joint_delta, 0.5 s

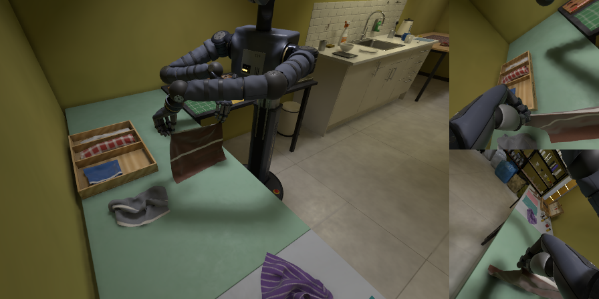R joints 60 34 -76 140 41 -75 31, 349 9 219, 19 1 -98, 40 91 8, 0, tips 10 53 122, 20 43 123, 3 56 129, -12 47 122, -28 49 109. L joints 89 9 -94 62 111 -58 -40, 596 -74 234, 1 6 -100, -7 100 6, 0, tips 14 -41 125, 20 -50 125, 5 -47 126, -13 -47 121, -28 -49 109. Torso joints 761. Base. Camera 1059 566 732, -63 -48 -61, -62 78 2

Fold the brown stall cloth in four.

R463563486526469539481500t508519490i499490495m502486493l500500500 L492467472488503534511500t504473488i500516493m500508496r500500500l500500500 T497 B500500500
